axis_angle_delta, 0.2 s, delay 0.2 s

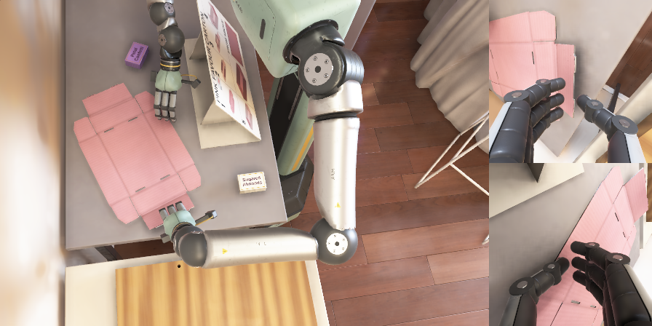R 348 -66 34, 35 56 -75, 50 57 65, 2, tips 0 -11 144, 23 9 146, 0 9 147, -23 9 146. L 466 267 78, -1 -51 -86, 2 86 -51, 16, tips 0 18 145, 23 -16 147, 0 -16 147, -23 -16 146. Base. Camera 534 605 1285, -24 -31 -92, -89 45 8

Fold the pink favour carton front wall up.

right position: -1.2 0.3 0.4; rotation: 0.13 -0.18 0.98 3.2; gripper: 0.9; thumb: 0.0 -0.4 0.0; index: 0.0 0.3 0.0; middle: 0.0 0.4 0.0; ring: 0.0 0.4 0.0
left position: -0.2 -1.0 -3.7; rotation: -0.32 -0.04 0.95 4.4; gripper: 1.7; thumb: 0.0 0.1 0.0; index: 0.0 0.0 0.0; middle: 0.0 0.0 0.0; ring: 0.0 0.0 0.0
base: 0.0 0.0 0.0
